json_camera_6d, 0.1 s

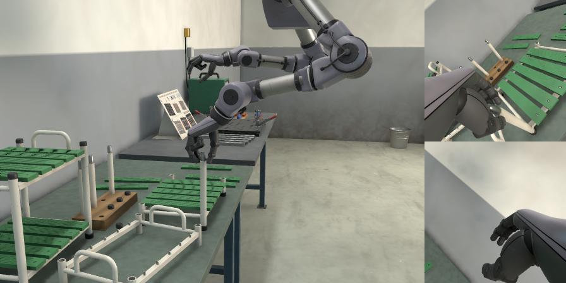R -71 -280 1884, -63 76 17, -77 -59 -23, 43, tips 15 18 124, 23 76 125, 5 76 125, -11 40 66, -27 38 59. L -27 51 1315, -2 98 20, 89 11 -44, 21, tips 15 -28 124, 22 -64 125, 5 -64 125, -12 -43 56, -28 -40 51. Base. Camera 556, 0 -98 -21
{"right": {"position": [-0.071, -0.280, 1.884], "rotation": [0.077, 0.278, -0.958, -0.774, -0.589, -0.233], "gripper": 0.043, "thumb": [0.015, 0.018, 0.124], "index": [0.023, 0.076, 0.125], "middle": [0.005, 0.076, 0.125], "ring": [-0.011, 0.040, 0.066], "little": [-0.027, 0.038, 0.059]}, "left": {"position": [-0.027, 0.051, 1.315], "rotation": [0.454, -0.166, 0.875, 0.891, 0.108, -0.442], "gripper": 0.021, "thumb": [0.015, -0.028, 0.124], "index": [0.022, -0.064, 0.125], "middle": [0.005, -0.064, 0.125], "ring": [-0.012, -0.043, 0.056], "little": [-0.028, -0.040, 0.051]}, "base": [0.000, 0.000, 0.000]}

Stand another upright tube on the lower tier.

{"right": {"position": [-0.071, -0.280, 1.884], "rotation": [0.076, 0.278, -0.958, -0.774, -0.589, -0.233], "gripper": 0.043, "thumb": [0.015, 0.018, 0.124], "index": [0.023, 0.077, 0.125], "middle": [0.005, 0.076, 0.126], "ring": [-0.011, 0.040, 0.066], "little": [-0.027, 0.037, 0.060]}, "left": {"position": [-0.028, 0.013, 1.307], "rotation": [0.455, -0.166, 0.875, 0.890, 0.108, -0.442], "gripper": 0.027, "thumb": [0.015, -0.025, 0.124], "index": [0.022, -0.068, 0.125], "middle": [0.005, -0.068, 0.125], "ring": [-0.012, -0.040, 0.061], "little": [-0.027, -0.038, 0.056]}, "base": [0.000, 0.000, 0.000]}
